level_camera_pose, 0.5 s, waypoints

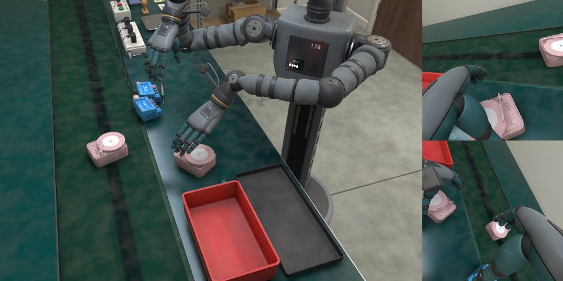R -131 628 1058, 0 100 0, -45 0 -89, 96, tips 15 -12 123, 21 106 124, 4 106 125, -13 107 122, -28 104 102. L -62 769 893, -31 94 13, 60 9 80, 96, tips 15 22 118, 21 -116 118, 4 -117 119, -13 -117 115, -28 -114 95. Camera 867, 0 66 75, 100 0 0
R467657515500600500455500411096t500500500i500500500m500500500r500500500l500500500 L485692473469594513560509580096t500500500i500500500m500500500r500500500l500500500

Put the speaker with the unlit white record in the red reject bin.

L483696474466593514561511579096i500501500
